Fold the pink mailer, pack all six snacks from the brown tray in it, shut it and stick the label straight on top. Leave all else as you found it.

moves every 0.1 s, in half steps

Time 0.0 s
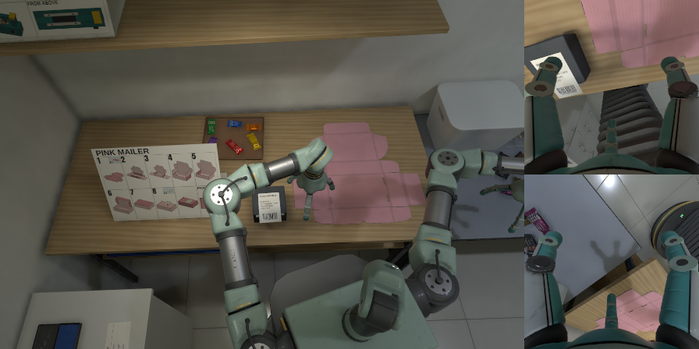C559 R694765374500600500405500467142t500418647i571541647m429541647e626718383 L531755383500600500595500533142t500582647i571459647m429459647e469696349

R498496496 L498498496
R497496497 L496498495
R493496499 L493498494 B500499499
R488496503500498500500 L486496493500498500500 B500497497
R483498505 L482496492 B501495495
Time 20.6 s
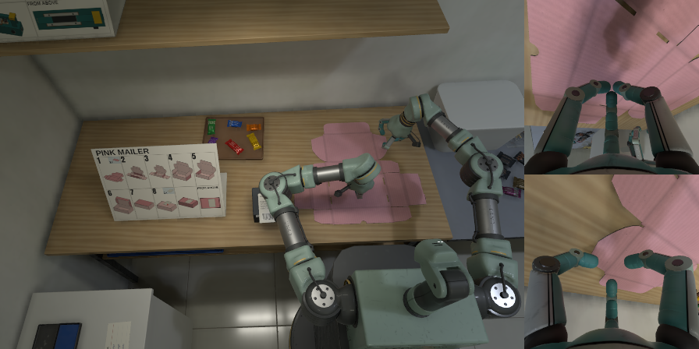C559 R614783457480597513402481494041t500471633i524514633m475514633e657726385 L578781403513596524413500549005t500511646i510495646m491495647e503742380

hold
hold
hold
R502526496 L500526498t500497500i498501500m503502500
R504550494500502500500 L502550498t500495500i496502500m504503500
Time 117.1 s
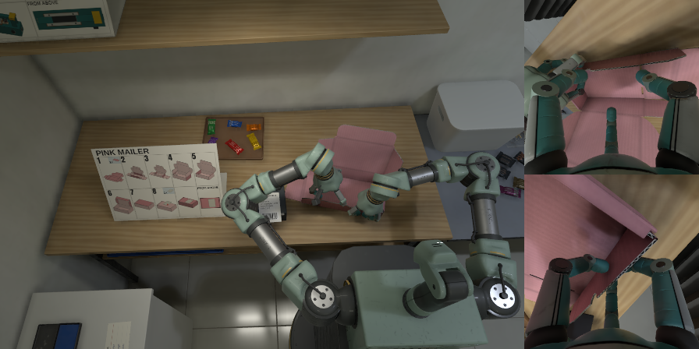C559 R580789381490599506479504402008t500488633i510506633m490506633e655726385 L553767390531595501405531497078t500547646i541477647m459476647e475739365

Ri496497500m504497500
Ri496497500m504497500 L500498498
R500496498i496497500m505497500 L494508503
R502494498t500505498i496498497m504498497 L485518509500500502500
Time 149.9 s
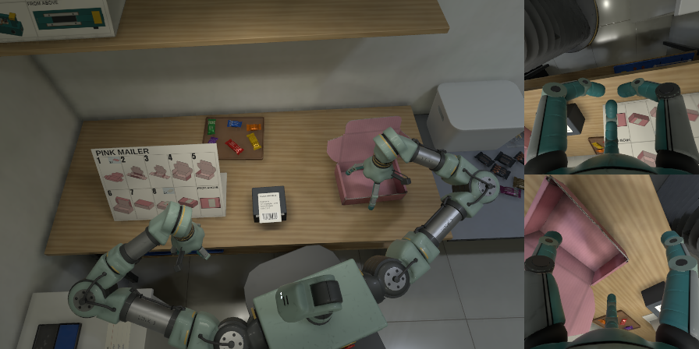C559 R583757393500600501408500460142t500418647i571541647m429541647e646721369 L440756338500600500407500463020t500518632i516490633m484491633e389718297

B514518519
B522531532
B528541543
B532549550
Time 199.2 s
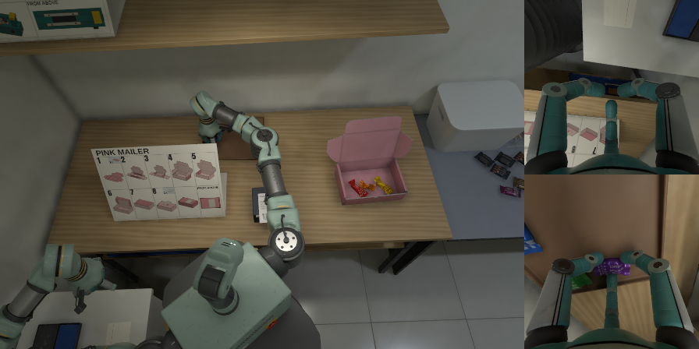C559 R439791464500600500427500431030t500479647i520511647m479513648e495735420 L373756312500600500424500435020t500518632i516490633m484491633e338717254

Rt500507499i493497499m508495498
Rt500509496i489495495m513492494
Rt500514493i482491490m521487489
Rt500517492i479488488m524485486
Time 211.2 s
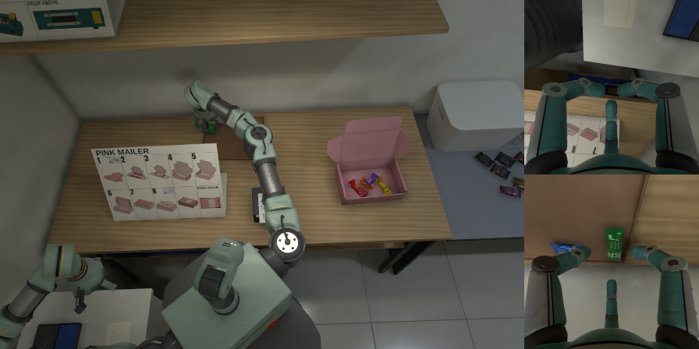C559 R436778482499596529412486545068t500458646i536521647m464521647e490729419 L373756312500600500424500435020t500518632i516490633m484491633e338717254

hold
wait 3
R505498496
R507498496
hold
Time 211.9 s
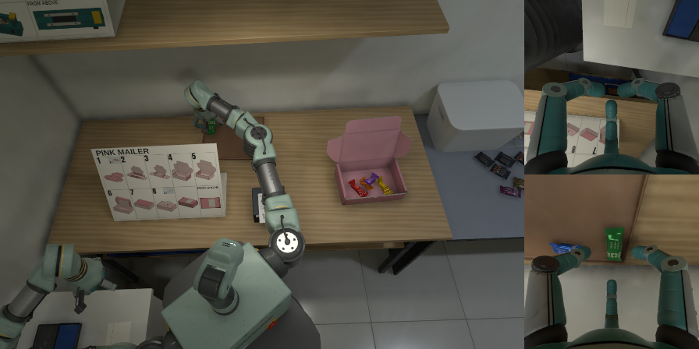C559 R436778482499596529412486545068t500458646i536521647m464521647e490729419 L373756312500600500424500435020t500518632i516490633m484491633e338717254

hold
R501496497
hold
R501496497
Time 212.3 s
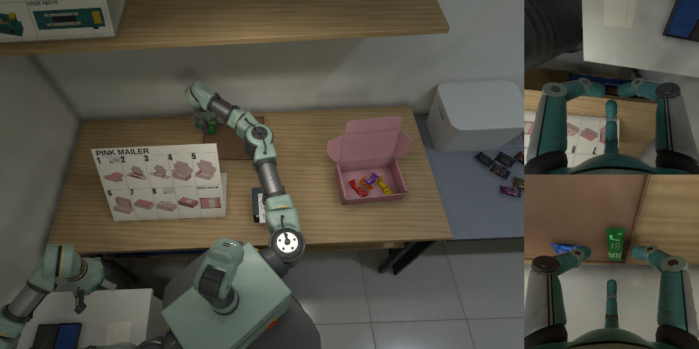C559 R437778482499596529412486545068t500458646i536521647m464521647e490729419 L373756312500600500424500435020t500518632i516490633m484491633e338717254

R500508500t500507500i494497500m506496500
R498538507t500503500i499499500m502499500
R498562513t500506499i492496498m508495498
R502568514t500505500i496498500m505497500
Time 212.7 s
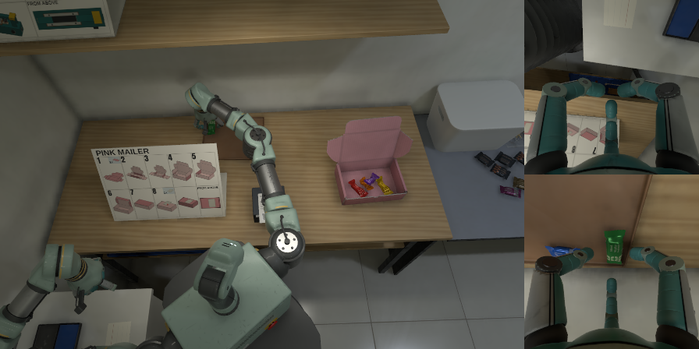C559 R436783484500596529412486545059t500463646i532519646m468519647e488732419 L373756312500600500424500435020t500518632i516490633m484491633e338717254

R505552509503500501500
R505530503t500504501i497498501m503498501
Rt500502499i497498499m504498499
Rt500509498i489494497m512493496
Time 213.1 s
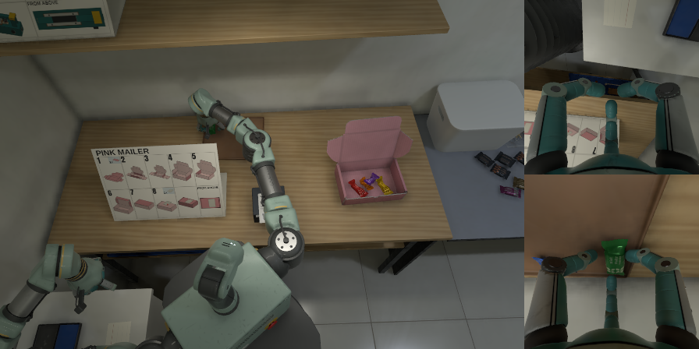C559 R437790485499595530412485545047t500468647i527516646m473515647e488736419 L373756312500600500424500435020t500518632i516490633m484491633e338717254

Rt500514495i483490493m518490492
Rm515491494
Rt500494502i508504503m491505503
Rt500488504i515508506m486508506
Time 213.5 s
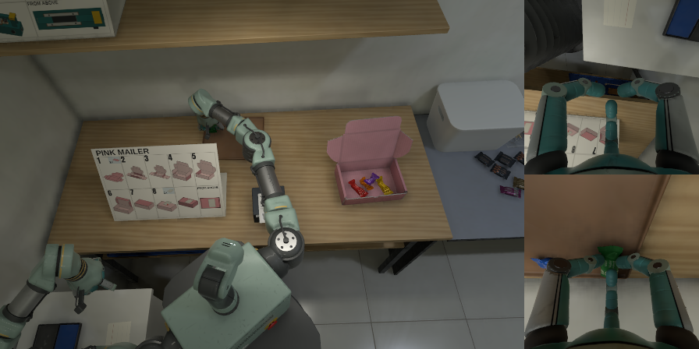C559 R436790485499595530412485545021t500478643i515509642m487508642e488736419 L373756312500600500424500435020t500518632i516490633m484491633e338717254

Rt500487504i517509506
Rt500504502i497498502m504498502
R501498497498500501500t500512500i490494500m509495500
R500500500t500514499i488493499m511494500
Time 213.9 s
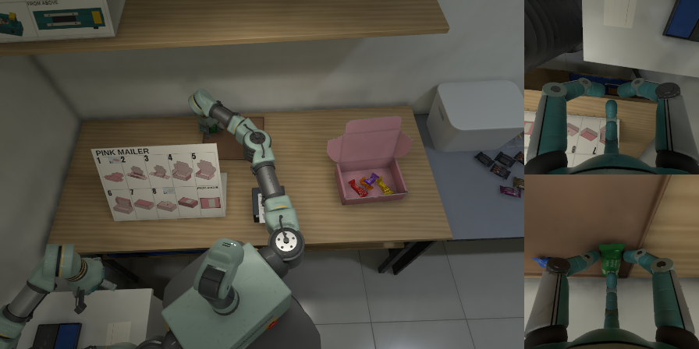C559 R437790485499595530412485545034t500474647i522513648m480512647e488736419 L373756312500600500424500435020t500518632i516490633m484491633e338717254

Rt500514499i488493499m510494499
Rt500506498i492496497m508495497
R501502497t500512495i485491492m516491492
Rt500518491i478487487m522487487
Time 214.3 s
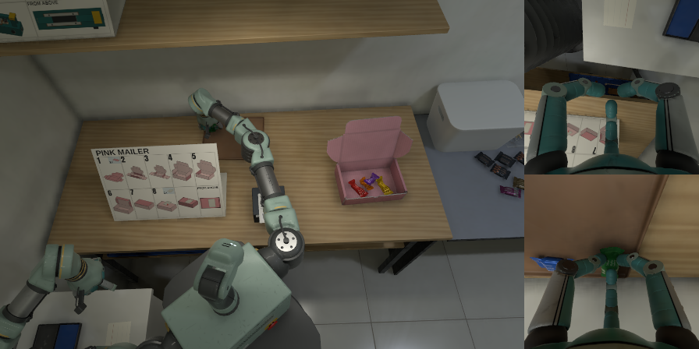C559 R436790486499596529412485545016t500483646i513509646m487507646e487736418 L373756312500600500424500435020t500518632i516490633m484491633e338717254

hold
Rt500512494i487491491m514492491
Ri489492493m509495495
Rm509495494
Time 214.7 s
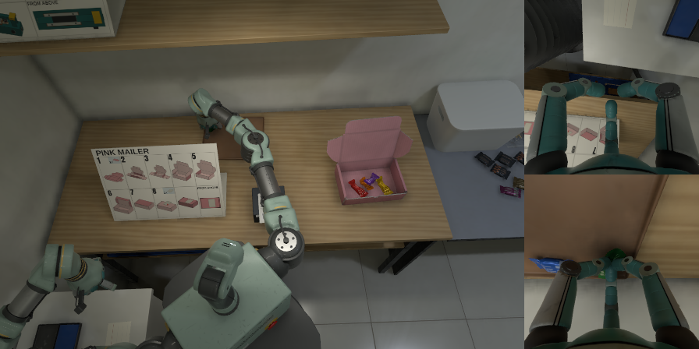C559 R436790485499596529412485545000t500490644i506505643m496502642e487736418 L373756312500600500424500435020t500518632i516490633m484491633e338717254

Rt500510495m510495494
Ri488491492
hold
Ri487491491
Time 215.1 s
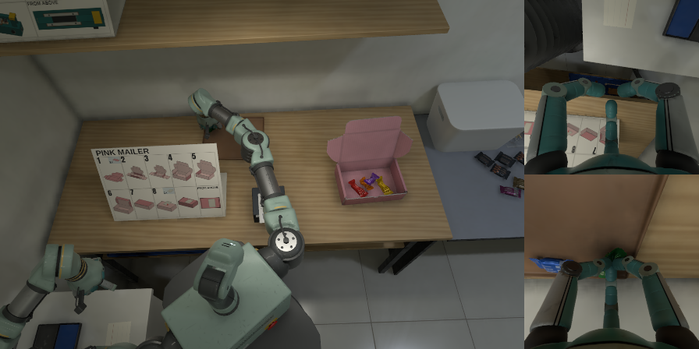C559 R436790485499596529412485545000t500491643i506506644m496501642e487736418 L373756312500600500424500435020t500518632i516490633m484491633e338717254

Rm511495493
R504498499
R504496499
hold
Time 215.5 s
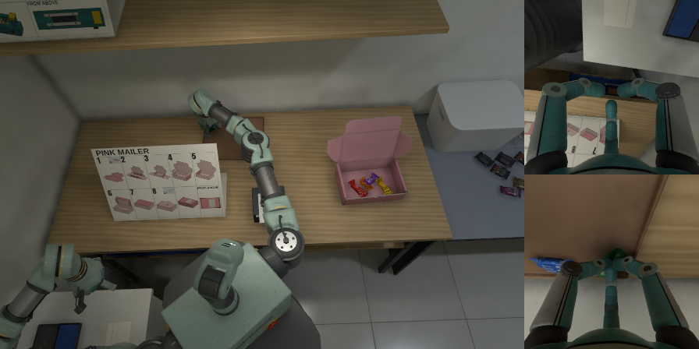C559 R436790485499596529412485545000t500492643i506506644m496502642e487736418 L373756312500600500424500435020t500518632i516490633m484491633e338717254

R503496497
hold
hold
hold
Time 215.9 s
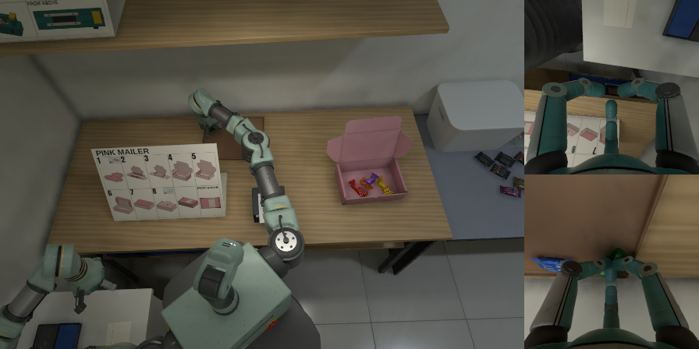C559 R436790485499596529412485545000t500492643i506506644m496502642e487736418 L373756312500600500424500435020t500518632i516490633m484491633e338717254

hold
hold
hold
hold
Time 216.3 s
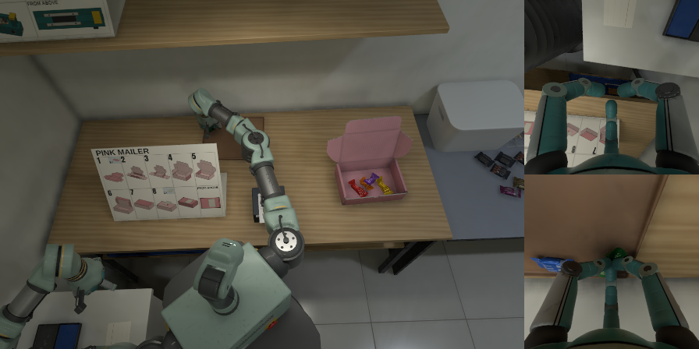C559 R436790485499596529412485545000t500492643i506506644m496502642e487736418 L373756312500600500424500435020t500518632i516490633m484491633e338717254

hold
hold
hold
R509472489
